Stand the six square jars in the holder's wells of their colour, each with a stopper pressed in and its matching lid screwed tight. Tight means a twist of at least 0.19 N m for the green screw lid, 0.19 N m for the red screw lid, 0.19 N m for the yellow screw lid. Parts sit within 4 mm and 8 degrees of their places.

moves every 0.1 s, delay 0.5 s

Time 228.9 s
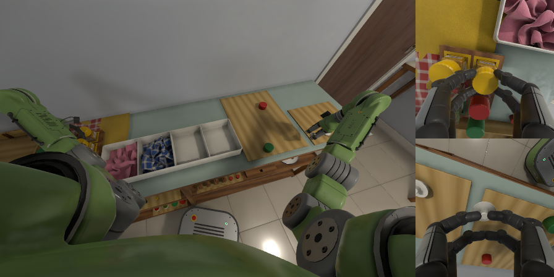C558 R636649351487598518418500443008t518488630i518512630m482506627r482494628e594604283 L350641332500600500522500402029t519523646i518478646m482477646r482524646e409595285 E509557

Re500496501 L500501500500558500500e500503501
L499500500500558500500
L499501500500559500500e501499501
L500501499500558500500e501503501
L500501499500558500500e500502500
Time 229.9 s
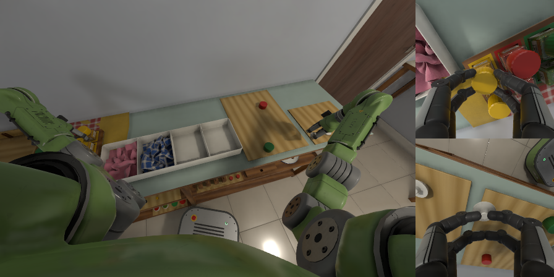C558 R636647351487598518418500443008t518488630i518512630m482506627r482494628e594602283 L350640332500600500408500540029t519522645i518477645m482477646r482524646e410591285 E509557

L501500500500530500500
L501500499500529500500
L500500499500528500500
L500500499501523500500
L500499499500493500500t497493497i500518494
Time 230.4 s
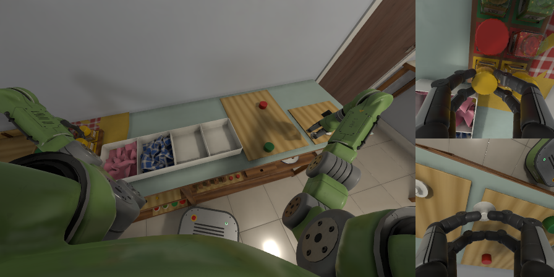C558 R636647351487598518418500443008t518488630i518512630m482506627r482494628e594602283 L350640332500600500471500596029t519522645i518477646m482477646r482524646e410590285 E509557

hold
Lt496491497i501517495m501513495r501485495
hold
hold
Lt498490497i501516495m501512496r501485495
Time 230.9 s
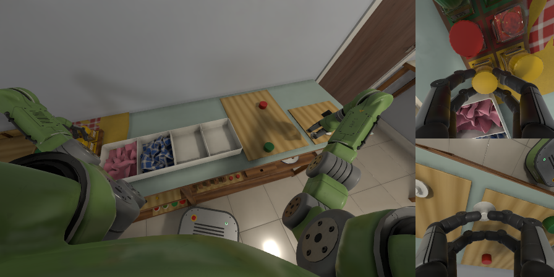C558 R636647351487598518418500443008t518488630i518512630m482506627r482494628e594602283 L350640332500600500510500599028t522521645i518477645m482481645r482522645e410588285 E509557

L500499499t499495499i501508498m501506498r501493498
L500498499t500501500i500500501m500500501r500500501
L500495499i500499500m500499500r500501500e499502501
L500490499t499502500i500498500m500498500r500502500
L500483499t499502499i500498499m500498499r500502499
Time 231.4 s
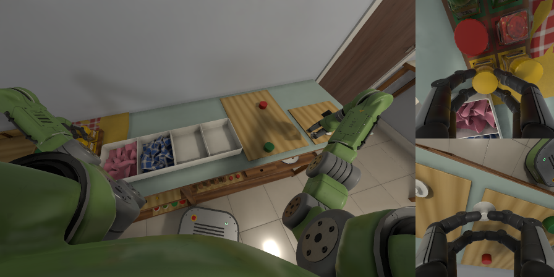C558 R636647351487598518418500443008t518488630i518512630m482506627r482494628e594602283 L350640332500600499500501600029t521522645i518477645m482480645r482522645e410588285 E509557

L501478500t499503500i500497500m500497500r500503500
L507481502500499500500t499507500i500493500m500491500r500507500
L516486507t498507501m500491501r500507501
L531493517500498500500t498504501i500496501m500493501
L545498526500496500500
L553500530500495500500
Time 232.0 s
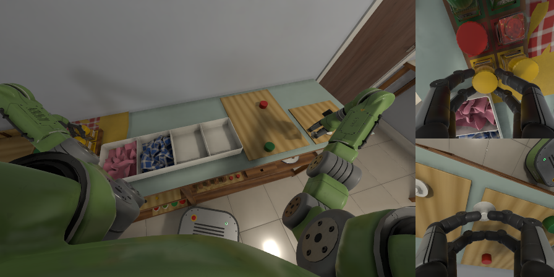C558 R636646351487598518418500443008t518488630i518512630m482506627r482494628e595602282 L350634331500600500500500600036t521526646i518474646m482477646r482525646e410585285 E509557

L555502531500495499500
L555503531500496499500
L554503531500496499500
L555504531501495499500
L555504531501495499500
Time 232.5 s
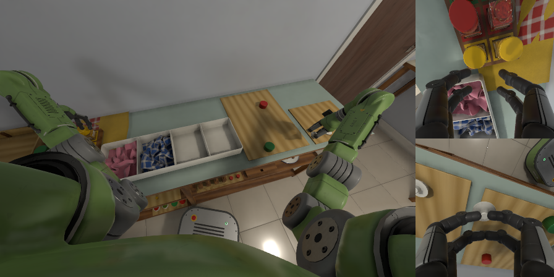C558 R636646351487598518418500443008t518488630i518512630m482506627r482494628e594602283 L366630341499600500496500600048t518532647i518468647m482468647r482532647e420586288 E509557

L554503530500496499500
L554503530500496499500
L556503529501495499500
L557503526501495499500
L558503523501495500500
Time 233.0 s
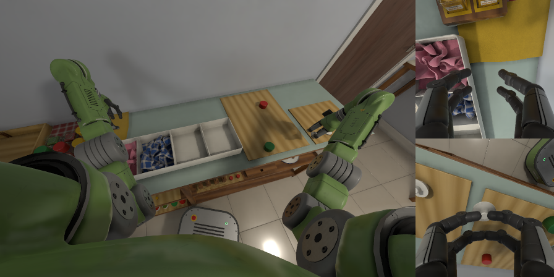C558 R636646351487598518418500443008t518488630i518512630m482506627r482494628e594602282 L396632358500600500487500599048t518532647i518468647m482468647r482532647e432590294 E509557

L559503520501495500500
L560504516501495499500
L560504513501495499500
L561503509501495499500
L561503505501495499500
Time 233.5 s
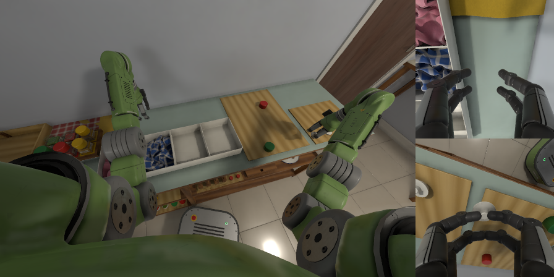C558 R636646351487598518418500443008t518488630i518512630m482506627r482494628e594602282 L426634374500600500478500598048t518532647i518468647m482468647r482532647e444593303 E509557

L561503500501495499500
L562504496501495499500
L562503493500495499500
L561503489500495499500e528501498
L560503485501495499500
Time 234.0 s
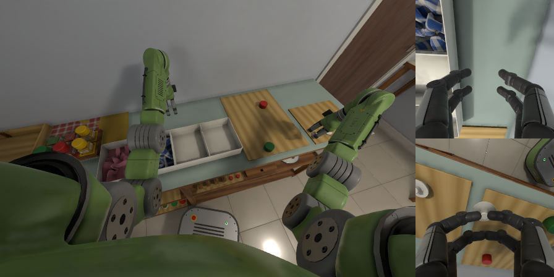C558 R636646351487598518418500443008t518488630i518512630m482506627r482494628e594602282 L460636382500600500469500595048t518532647i518468647m482468647r482532647e458596308 E509557

L559504481501495500500
L558504477500496499500
L557503474500496499500
L555503472500495499500
L554503471500495499500
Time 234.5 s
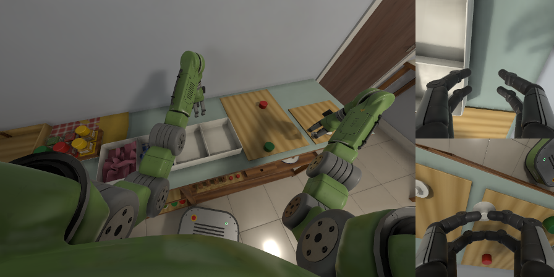C558 R635647351487598518418500443008t518488630i518512630m482506627r482494628e593602282 L494639379500600501459499591048t518532647i518468647m482468647r482532647e473598307 E509557

L555503470500496499500
L554503469500496499500
L554502469501496499500
L554502469501495499500
L554502469500495499500
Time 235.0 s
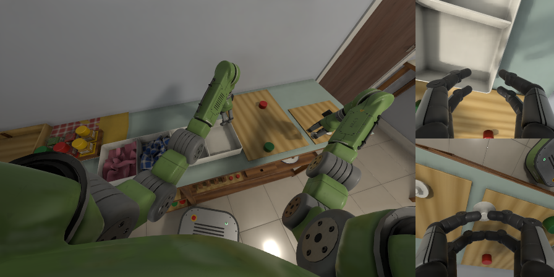C558 R635647351487598518418500443008t518488630i518512630m482506627r482494628e593602282 L525641366500600501451499587048t518532647i518468647m482468647r482532647e488601302 E509557

L554503469500496499500
L552505471500496499500
L548507473500496499500
L535509480501497498500
L519510488
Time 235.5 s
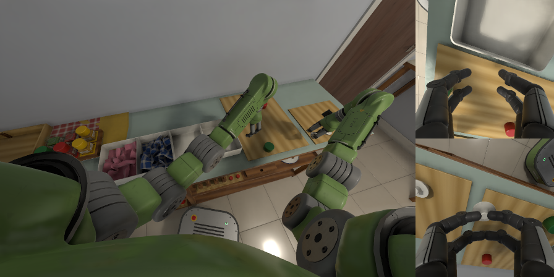C558 R635647351487598518418500443008t518488630i518512630m482506627r482494628e593602282 L556643350500600502444498583048t518532647i518468647m482468647r482532647e504601296 E509557

L507506494
L500501499500500499500
L498499500
hold
hold
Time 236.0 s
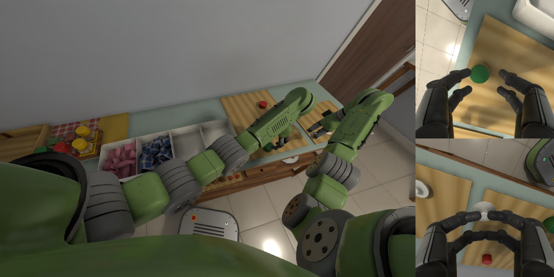C558 R635647351487597518418500443008t518488630i518512630m482506627r482494628e593602282 L580648337500600502438498579048t518532647i518468647m482468647r482532647e517595292 E509557

hold
L497498499
L496498499
hold
hold
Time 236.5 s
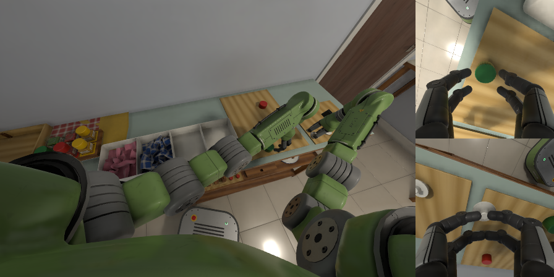C558 R635647351487598518418500443008t518488630i518512630m482506627r482494628e593602282 L582649337500600502438499579048t518532647i518468647m482468647r482532647e518595292 E509557

hold
L498506499
L497513500
L497516500
L498515499t500497500i500503500m500503500r500497500
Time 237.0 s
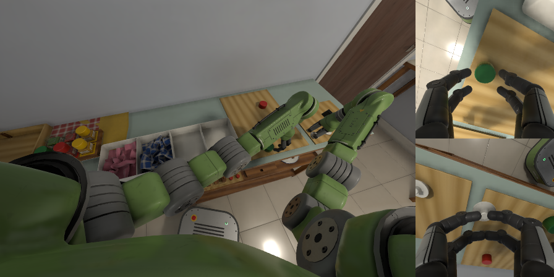C558 R635647351487598518418500443008t518488630i518512630m482506627r482494628e593602282 L581648337501600502438499579048t518532647i518468647m482468647r482532647e517596292 E509557

L498512499t500492500i500509500m500508500r500491500
L499508499t500488500i500513500m500512500r500488500
Lt500488500i500513500m500512500r500488500
Lt500499499i500503499m500502499r500498499
Lt500495497i500509496m500509497r500493497
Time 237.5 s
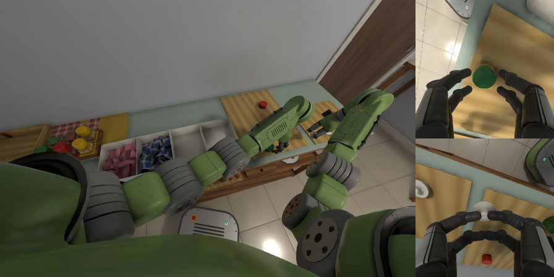C558 R635647351487598518418500443008t518488630i518512630m482506627r482494628e593602282 L581655337500600502438499579047t518531647i518468647m482468647r482532647e517598292 E509557

R497499500 L497499499t500489495i500516493m500516494r500485494
R489497502 L497491499500499500500t500486495i500519493m500519493r500482493
R479496505 L494481500500497500500t500491497i500512496m500512496r500488496
R464494510 L480471504500489500500r500489497
R450492515 L464468508500481500500t499491497i500513496m500512496r500488496
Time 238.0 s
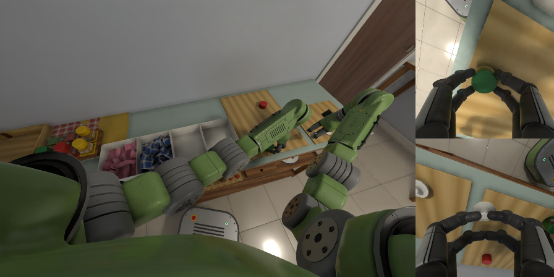C558 R635647351487598518418500443008t518488630i518512630m482506627r482494628e593602282 L581657337500600502438499579033t519525647i518476647m482475647r482524647e517598292 E509557

R442490517 L451474512500474500500t499489497i500515495m500515496r500486496
R439491518 L443484515499469501500t499488496i500517494m500517494r500484494
R439491519 L440490516499466501500t500487496i500518494r500483494
R440491519 L440491516499466501500
R440491518 L441491516499466501500
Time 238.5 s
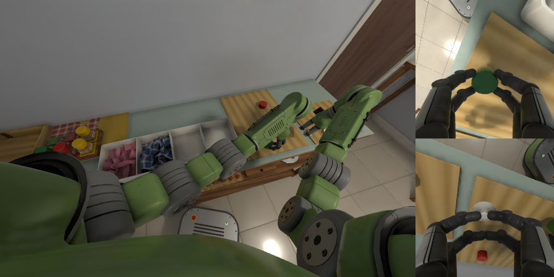C558 R620645356488598518418500443008t518488630i518512630m482506627r482494628e585605283 L573647339501600502427499568031t519524646i518477646m482476646r482523646e511601293 E509557

R440491517 L441491516499466502500
R440491518 L440491516500466502500
R440491518 L439491516500466501500
R440491518 L439491516499466501500
R440491518 L440491516499466501500
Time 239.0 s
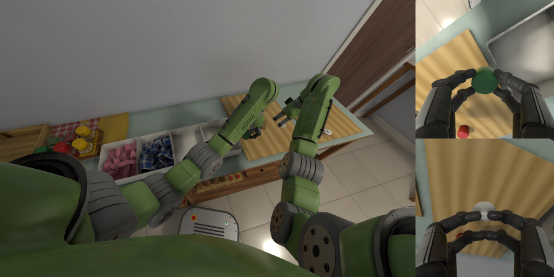C558 R588641366488598518418500443008t518488630i518512630m482506627r482494628e571607287 L543640348500600502401500514030t519523646i518477646m482477646r482522646e494606293 E509557

R439491519 L440491516499466501500
R440491518 L440492516500466501500
R440490518501500501500e473485516 L440491516500466501500
R440490518e485491509 L440491516500466501500e477481506
R441491518 L441491515500466501500e478482508
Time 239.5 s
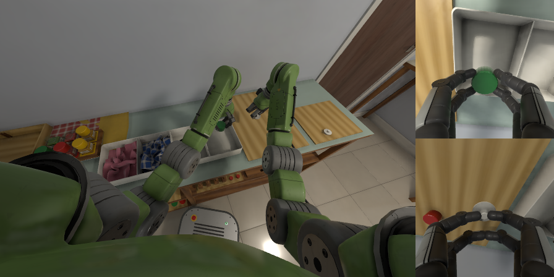C558 R556636377488598518418500443008t518488630i518512630m482506627r482494628e557605294 L511635357499600501412500453029t519523646i518477646m482477646r482522646e478601293 E509557

R441492518 L442491515500467501500e479489512
R442492518e470471517 L442490516500467501500e479488514
R447495517 L442490516500467501500e478488516
R462500511 L445490514500469501500e478489516
R478506505 L451492512500471501500e480490515
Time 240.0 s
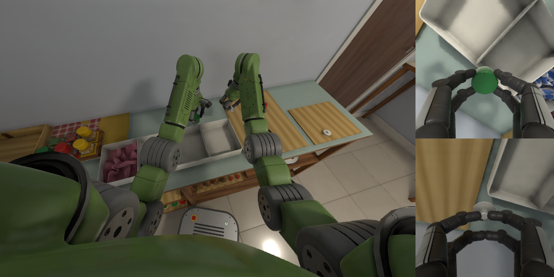C558 R524633387487598518418500443008t518488630i518512630m482506627r482494628e542598304 L479632366499600499458499409029t519523646i518477646m482477646r482522646e465595295 E509557

R492504502 L463492510501478501500
L476495506501485501500
L489497502
L498498499501498501500t499493498i501512496m501511497r501489497
Li501512496m501511497r501489497
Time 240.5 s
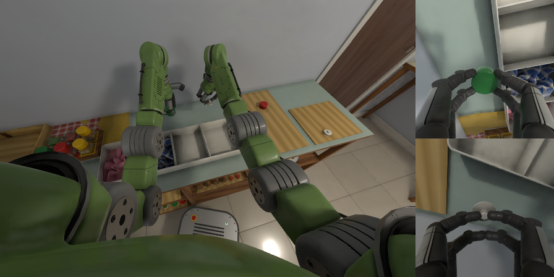C558 R500632394488598518418500443008t518488630i518512630m482506627r482494628e530585310 L449627374499600497517497401029t519523646i518477646m482477646r482522646e453588302 E509557

Li501512496m501511497r501489497
Li501512496m501511497r501489497
Li501512497m501511497r501489497
Li501512497m501511497r501489497
L503500498i501512497m501511497r501489497
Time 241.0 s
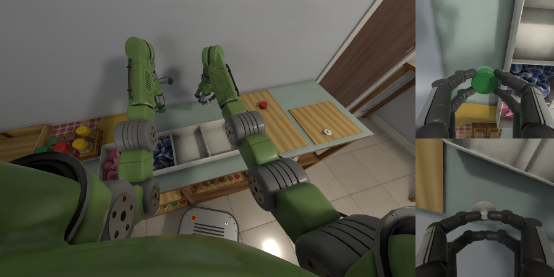C558 R499633395487597518418500443008t518488630i518512630m482506627r482494628e530586310 L442626376499600498531499405030t519523646i518477646m482477646r482523646e450587304 E509557

Li502512496m502511497r502489497
L502499498i502512496m502511497r502489497
Li502512496m502511497r502489497
Li502512496m502511497r502489497
Lt499492497i502512496m502511497r502489497 B500501500
Li502512496m502511497r502489497 B498505501
Li502511496m502511497r502489496 B494514503
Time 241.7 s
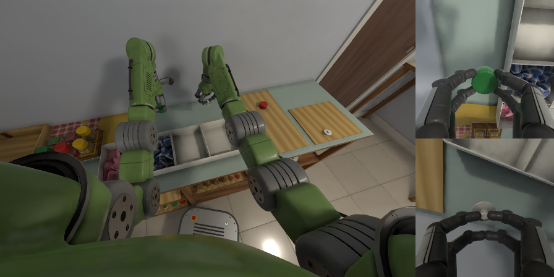C558 R499633395487597518418500443008t518488630i518512630m482506627r482494628e530586310 L443626376499600498530499405030t519523646i518477646m482477646r482523646e450588304 E509557

Li502511497m502511497r502489497 B489524505
Li502511497m502511497r502489497 B486532506
Li502512497m502511497r502489497 B483540507
Lt499492498i502512496m502511497r502489497 B480547509
Li502512496m502511497r502489497 B477552510
Li502512496m502511497r502489497 B475555510
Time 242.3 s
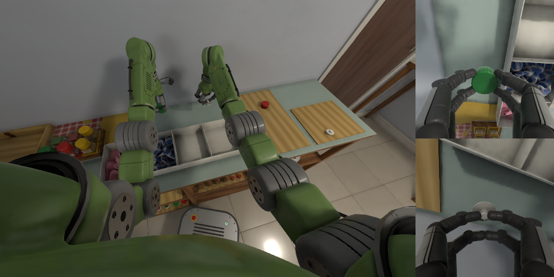C558 R498633394486597518418499443008t518488630i518512630m482506627r482494628e527586309 L442626376498600498530499405030t519523646i518477646m482476646r482523646e448588303 E509557

Li502511497m502511497r502489497 B475557511
Li502511497m502511497r502489497 B475557511
Li502511497m502511497r502489497 B475556511
Li502512497m502511497r502489497 B476553510
Li502512497m502511497r502489497 B478549510
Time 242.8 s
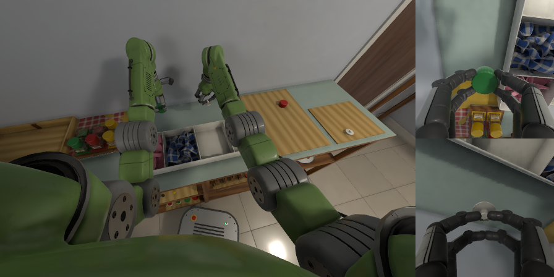C558 R499633395487597518418500443008t518488630i518512630m482506627r482494628e529586310 L442626376499600498530499405030t519523646i518477646m482476646r482523646e450588303 E509557

Li502512496m502511497r502489497 B481544509
Li502512496m502511497r502489497 B484537507
Li502512496m502511497r502489497 B488529505
Li502511496m502511497r502489497 B491520504
Li502511496m502511497r502489497 B495510502
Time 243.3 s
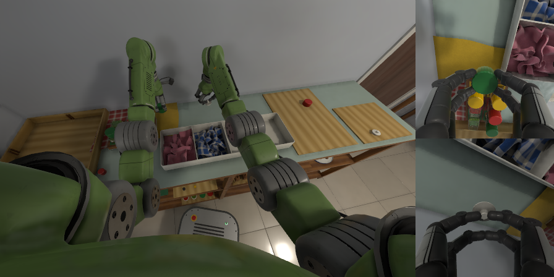C558 R500633395487597518418500443008t518488630i518512630m482506627r482494628e531586310 L443626376499600498530499405030t519523646i518477646m482476646r482523646e451588304 E509557

Li502511496m502511497r502489497 B498505501
Li502511497m502511497r502489497 B498508502
Li502511497m502511497r502489497 B495517503
Li502511497m502511497r502489497 B492526504
Li502511497m502511497r502489497 B489534506
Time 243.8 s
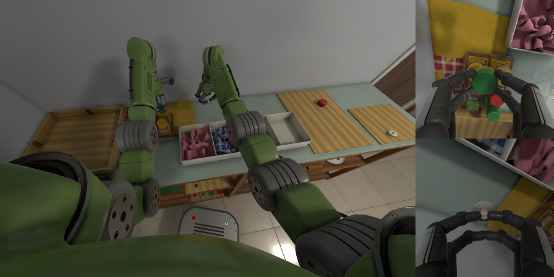C558 R500633395487598518418500443008t518488630i518512630m482506627r482494628e532586311 L444626376499600498530499405030t519523646i518477646m482476646r482523646e452588304 E509557

Li502511497m502511497r502489497 B487542508
Li502512497m502511497r502489497 B485548509
Li502512497m502511497r502489497 B483552510
Li502512496m502511497r502489497 B482554510
Li502511496m502511497r502489497 B482556510
